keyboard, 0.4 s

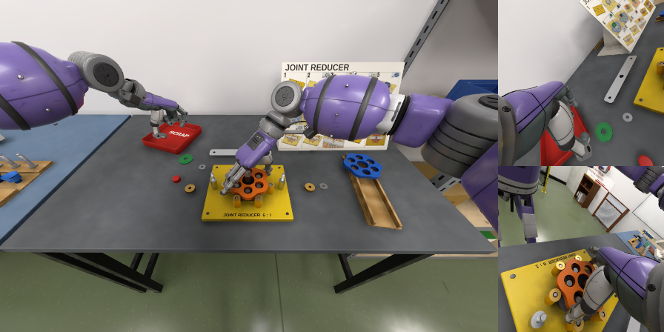R 13 357 304, 2 100 1, -86 2 -51, 96, tips 14 -4 124, 27 143 98, 4 125 121, -10 35 63. L -238 297 449, 0 100 0, -51 0 -86, 35, tips 15 -12 111, 15 -82 112, 6 -43 74, -10 -41 66. Base. Head 0 45. Camera 414, 0 71 71, 100 0 0

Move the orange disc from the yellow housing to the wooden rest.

R> r15 thumb 0 -2 0 middle 1 -3 1 L> x1
